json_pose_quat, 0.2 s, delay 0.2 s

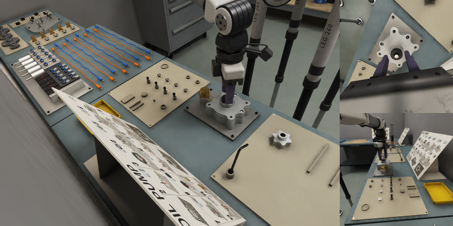R 573 157 89, 0 0 -100, 50 87 0, 44. Base. Camera 923 521 527, -28 -65 -71, -85 51 -13
{"arm": {"position": [0.573, 0.157, 0.089], "rotation": [0.000, -0.258, -0.966, 0.000], "gripper": 0.044}, "base": [0.000, 0.000, 0.000]}

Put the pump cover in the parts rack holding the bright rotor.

{"arm": {"position": [0.572, 0.158, 0.081], "rotation": [0.001, -0.258, -0.966, 0.000]}}
